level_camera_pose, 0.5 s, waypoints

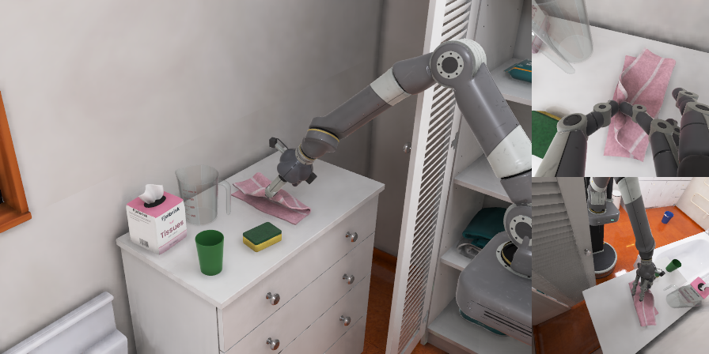R 16 915 1534, -47 81 34, 53 -5 85, 0, tips 0 -15 176, 30 94 177, 0 8 177, -30 95 176. Camera 1816, 0 49 87, 100 1 0
R504729633453581534553495585000t500500500i500500500m500500500r500500500

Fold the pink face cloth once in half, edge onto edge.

R504728631453581534553495585000t500528485i500501500m500461475
